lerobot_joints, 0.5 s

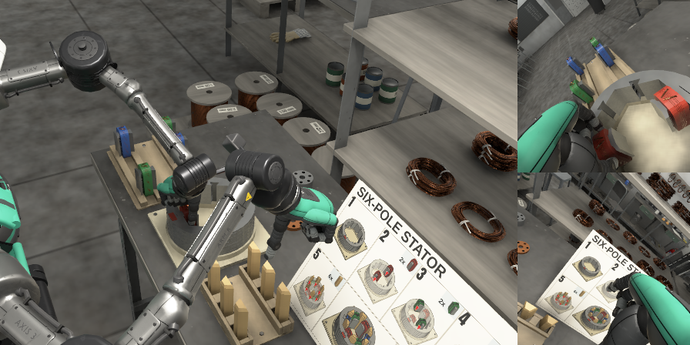R joints 94 74 -65 106 76 -79 31, 535 -338 1075, 0 0 -100, 100 0 0, 72, tips 15 -12 123, 15 106 124, 6 44 75, -10 40 66, -21 39 59. L joints 110 -1 -114 80 96 -104 166, 466 0 885, 3 -1 -100, -1 -100 1, 21, tips 14 -22 124, 15 -72 125, 6 -45 63, -10 -43 56, -22 -41 51. Torso joints 230. Camera 132 -879 1742, 39 68 -62, 88 -47 4
{"right_j1.pos": 94.4, "right_j2.pos": 74.0, "right_j3.pos": -65.2, "right_j4.pos": 106.2, "right_j5.pos": 75.8, "right_j6.pos": -79.0, "right_j7.pos": 30.9, "right_grip.pos": 75, "right_thumb_x.pos": 15.1, "right_thumb_y.pos": -12.3, "right_thumb_z.pos": 123.0, "right_index_x.pos": 15.4, "right_index_y.pos": 105.5, "right_index_z.pos": 123.8, "right_middle_x.pos": 5.9, "right_middle_y.pos": 43.7, "right_middle_z.pos": 74.6, "right_ring_x.pos": -9.7, "right_ring_y.pos": 39.8, "right_ring_z.pos": 66.3, "right_little_x.pos": -21.5, "right_little_y.pos": 38.9, "right_little_z.pos": 59.5, "left_j1.pos": 109.5, "left_j2.pos": -1.2, "left_j3.pos": -114.3, "left_j4.pos": 79.6, "left_j5.pos": 96.2, "left_j6.pos": -103.7, "left_j7.pos": 166.1, "left_grip.pos": 22, "left_thumb_x.pos": 14.4, "left_thumb_y.pos": -22.3, "left_thumb_z.pos": 124.3, "left_index_x.pos": 14.8, "left_index_y.pos": -71.5, "left_index_z.pos": 125.4, "left_middle_x.pos": 6.3, "left_middle_y.pos": -44.7, "left_middle_z.pos": 63.0, "left_ring_x.pos": -10.2, "left_ring_y.pos": -43.1, "left_ring_z.pos": 55.9, "left_little_x.pos": -21.8, "left_little_y.pos": -41.4, "left_little_z.pos": 50.7, "t1.pos": 229.7}

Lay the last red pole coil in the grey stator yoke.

{"right_j1.pos": 94.4, "right_j2.pos": 74.0, "right_j3.pos": -65.2, "right_j4.pos": 106.2, "right_j5.pos": 75.8, "right_j6.pos": -79.1, "right_j7.pos": 30.9, "right_grip.pos": 74, "right_thumb_x.pos": 14.9, "right_thumb_y.pos": -11.9, "right_thumb_z.pos": 123.1, "right_index_x.pos": 15.7, "right_index_y.pos": 105.6, "right_index_z.pos": 124.2, "right_middle_x.pos": 5.8, "right_middle_y.pos": 42.9, "right_middle_z.pos": 75.1, "right_ring_x.pos": -9.8, "right_ring_y.pos": 39.8, "right_ring_z.pos": 66.2, "right_little_x.pos": -20.6, "right_little_y.pos": 39.1, "right_little_z.pos": 59.2, "left_j1.pos": 113.1, "left_j2.pos": 0.1, "left_j3.pos": -113.1, "left_j4.pos": 80.4, "left_j5.pos": 98.8, "left_j6.pos": -106.1, "left_j7.pos": 164.0, "left_grip.pos": 29, "left_thumb_x.pos": 14.4, "left_thumb_y.pos": -15.3, "left_thumb_z.pos": 124.5, "left_index_x.pos": 14.7, "left_index_y.pos": -77.7, "left_index_z.pos": 125.5, "left_middle_x.pos": 6.3, "left_middle_y.pos": -44.2, "left_middle_z.pos": 64.9, "left_ring_x.pos": -10.3, "left_ring_y.pos": -42.2, "left_ring_z.pos": 57.3, "left_little_x.pos": -21.3, "left_little_y.pos": -41.0, "left_little_z.pos": 51.5, "t1.pos": 229.6}
